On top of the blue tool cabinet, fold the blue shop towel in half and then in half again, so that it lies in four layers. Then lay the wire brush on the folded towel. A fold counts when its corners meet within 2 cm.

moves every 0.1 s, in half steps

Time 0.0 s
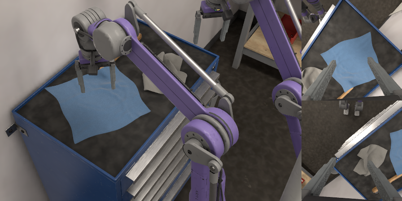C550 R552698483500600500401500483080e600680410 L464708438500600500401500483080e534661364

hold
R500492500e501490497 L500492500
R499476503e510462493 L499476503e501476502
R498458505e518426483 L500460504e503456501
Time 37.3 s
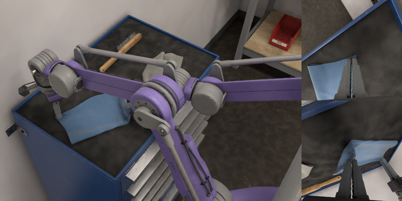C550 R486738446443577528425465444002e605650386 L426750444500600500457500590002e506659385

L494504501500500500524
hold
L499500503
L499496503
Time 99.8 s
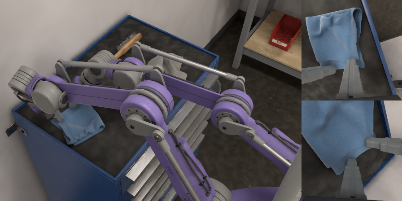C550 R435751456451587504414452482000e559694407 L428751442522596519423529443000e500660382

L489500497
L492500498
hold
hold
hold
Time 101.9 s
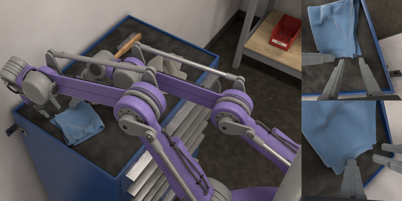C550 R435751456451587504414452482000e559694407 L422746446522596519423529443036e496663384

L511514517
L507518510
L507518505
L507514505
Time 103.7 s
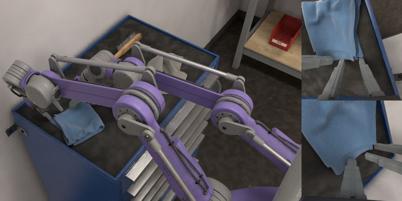C550 R435751456451587504414452482000e559694407 L423751447522596519423529443036e495664385

hold
hold
R509486500 L499488498
R519470497 L501476497500500500495
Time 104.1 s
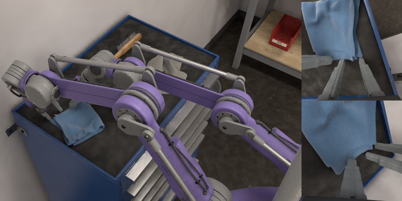C550 R436750456451587504414452482000e560693407 L422750447522596519423529443036e496664385

R530458484500498500500 L505476493496500505500
R539454470501496497500 L508484489491500509486
R551450455503494496500 L510490485489500513500
R557450445503494496500 L511496483485500515500
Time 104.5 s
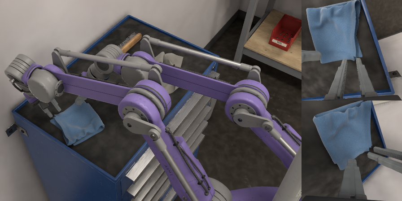C550 R444740450452588504414454479000e567679402 L424746445517598514422522441022e500661384

R562462433502492495500 L511502487490500510500
R560476430502492495500 L506508494496500505500
R548488441502492495500 L502512499
R532494458 L503512501
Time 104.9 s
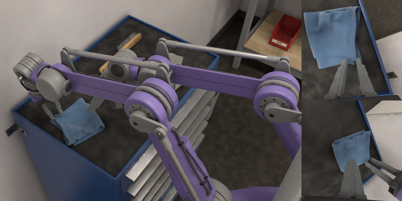C550 R455734438454589503414456474000e579664395 L425747443512599509421515440022e502659384

R516498480501498497500 L504512503
R505498493499498498500 L504512503
L502512504
L501512502
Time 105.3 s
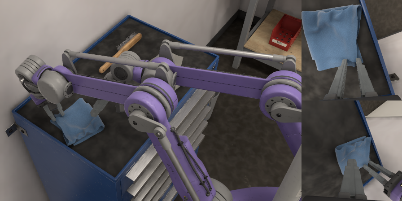C550 R458734434455589502414457473000e581662393 L426749443512599509421515440022e502660384

L500508500
hold
hold
R487504489494494506500
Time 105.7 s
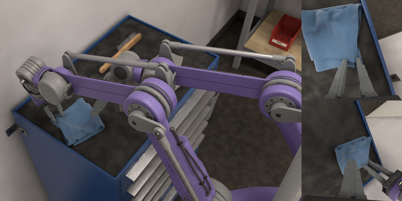C550 R458734434455590502414458473000e581663393 L426751443512599509421515440022e502660384

R472508474489490513500
R461512464484486517500
R451514456482482521500
R442518447483482523500
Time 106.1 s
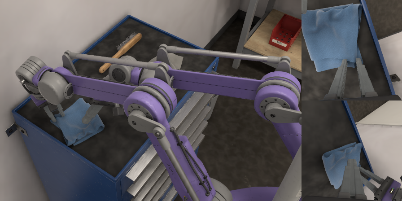C550 R450736426446583488423445469000e578665395 L426751443512599509421515440022e502660384

R434524440484484520500
R432526436486488516500 L500502500
R439528444490492512500 L500504500
R460532463495496507500
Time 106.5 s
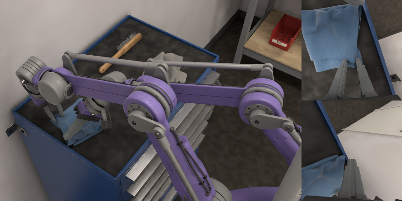C550 R436742414438574475433433469000e570672395 L426751443512599509421515440022e502660384

R481534481497498504500 L501502502
R496528497 L501502502
R505518504
R509510509
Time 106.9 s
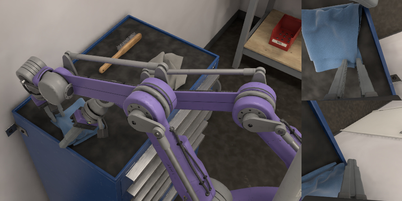C550 R434748412437573473434431469000e568675395 L426751443512599509421515440023e502660384

R512504510
R512502510
R511504508
R511506508
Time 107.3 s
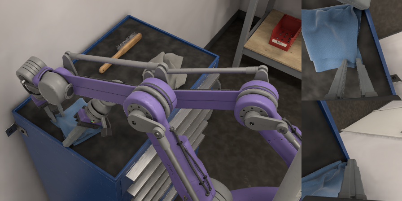C550 R436748414437573473434431469000e569674396 L426751443512599509421515440023e502660384

R511506508
R508508507
R507508505
hold
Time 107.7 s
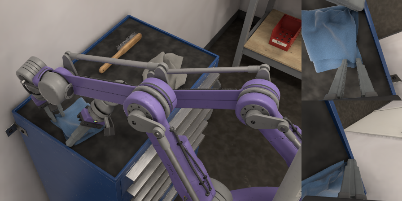C550 R438750415437573473434431469000e570673397 L426751443512599509421515440022e502660384

R501502502
hold
hold
R503496501 L500500500
R504492503 L500498500500500500496
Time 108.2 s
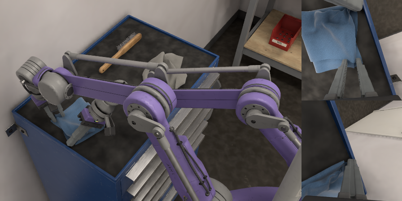C550 R439750415437573473434431469000e570673397 L426751443512599509421515440022e502660384

R505492502 L499498498
R505494502 L499498498500500500490
R506498503
R505502504 L497500499500500500496
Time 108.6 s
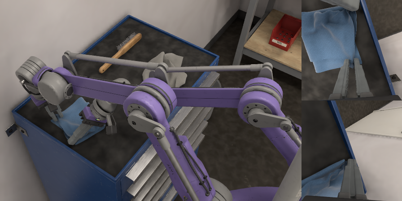C550 R440749416437573473434431469000e571672397 L426751443512599509421515440007e502660384

R505504504
R504504503 L496502497500500500497
R504506503
L496500497
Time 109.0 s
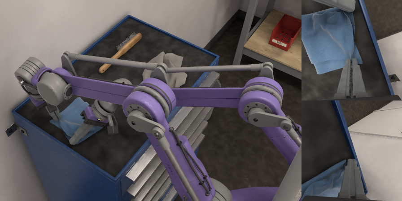C550 R441750417437573473434431469000e571672397 L425751443512599509421515440003e502660384

R501504502
hold
R500502500
hold
L499496498
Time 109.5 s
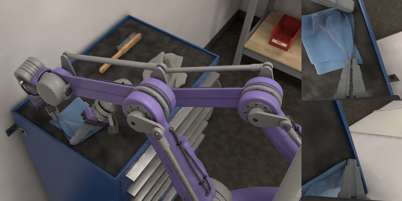C550 R441750417437573473434431469000e571672397 L425751443512599509421515440003e501660384

L499490498
L497480495
L494474494
L491474491
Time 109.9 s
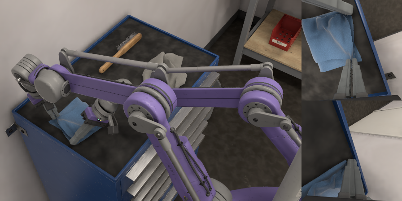C550 R441750417437573473434431469000e571672397 L424746442512599509421515440003e502660383

L488478490
L492488493
L498496496
hold
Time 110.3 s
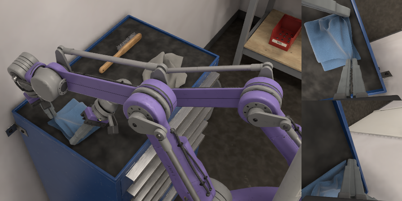C550 R441750417437573473434431469000e571672397 L423744440512599509421515440003e502659383

L500500500
R500498500
R503484501 L501498502501498497500
R506470503 L501496502502496495500
R501468506499508498500 L501494502502496492500
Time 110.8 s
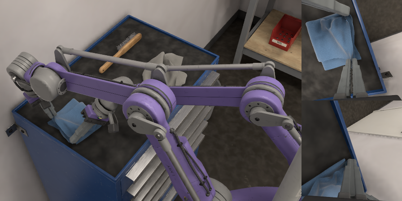C550 R441747417437573473434431469000e572671397 L423744440514599510422517439003e501660383

R491474509498518496500 L501496502502496490500
R483482511498526496500 L501496502502496490500
R478488514496534497500 L501494502502496492500
R474490516496536497500 L501494502501496493500
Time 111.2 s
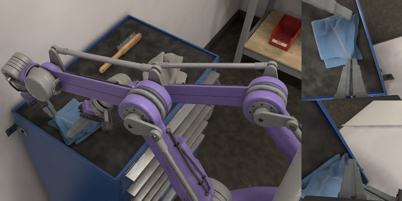C550 R439743419435574482429433480000e573669395 L423743441519598511425522438003e499661383

R474492514496536497500 L501494502501498493500
R474494514496538500500 L501496502501498493500
R474494516495538503500 L501496502501496493500
R474496516496536505500 L501494502501496493500
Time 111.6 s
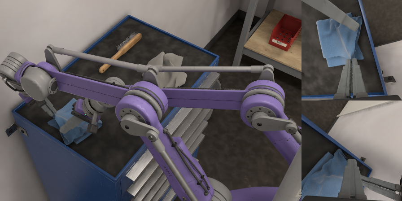C550 R433741423433574499426433505000e571670393 L423742441524596512428527436003e497663384

R474500519496536505500 L501494502
R472504520496536505500 L501496502500498496500
R470506520495536507500 L502498504
R468510524496536509500 L501498502499498498500
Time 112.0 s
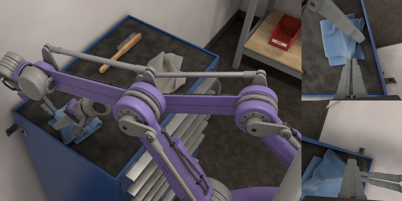C550 R427742427432572515433431527000e567674391 L423741442527595513430529435003e496663384

R468514524495534512500 L501498502
R471514522495530512500 L501498502500498500500
R475514520497526511500 L501498502
R484516520499518507500
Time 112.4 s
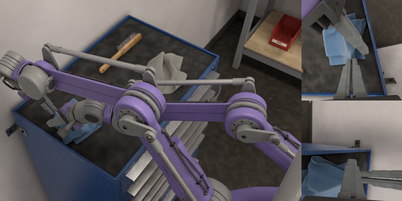C550 R421745432431567528447427543000e562680390 L424740442527595513431529434003e496663384

R493520517499508503500
R500520513
R503518510
R502516508
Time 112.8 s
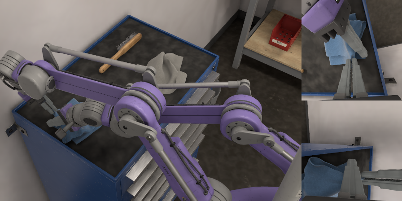C550 R420748435431566530449427545000e560682391 L424740442527595513431529434003e496663384

R502512504
R501508502
R500502500
hold
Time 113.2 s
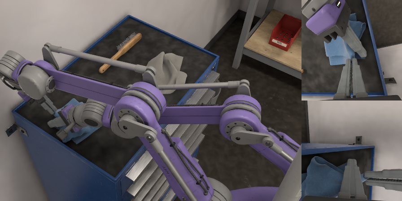C550 R420750436431566530449426545000e560683392 L424740442527595513431529434003e496663384

hold
L493498495499496498500
L487494489497494499500
L486496487497492499500
